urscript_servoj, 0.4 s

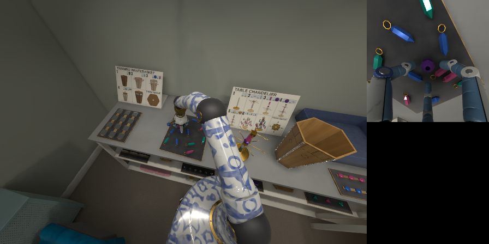R joints -37 56 6 76 -6 49 18, 488 369 876, 0 0 -100, 90 44 0, 57, tips 0 -37 146, 32 18 146, -32 18 147. Torso joints 590. Base. Head 20 52. Camera 11 177 1607, 58 21 -79, 34 -94 0
servoj([-0.6537, 0.9687, 0.0965, 1.3189, -0.1065, 0.8607, 0.3191])
rq_move(153)
set_thumb([0.000, -0.037, 0.146])
set_index([0.032, 0.018, 0.146])
set_middle([-0.032, 0.018, 0.147])
set_torso([0.590])
set_base([0.000, 0.000, 0.0000])
set_head([0.3480, 0.9083])

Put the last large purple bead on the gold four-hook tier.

servoj([-0.6587, 1.0212, 0.0919, 1.3156, -0.1102, 0.8096, 0.3231])
rq_move(170)
set_thumb([0.000, -0.032, 0.146])
set_index([0.027, 0.016, 0.146])
set_middle([-0.027, 0.015, 0.146])
set_base([0.000, 0.000, 0.0001])
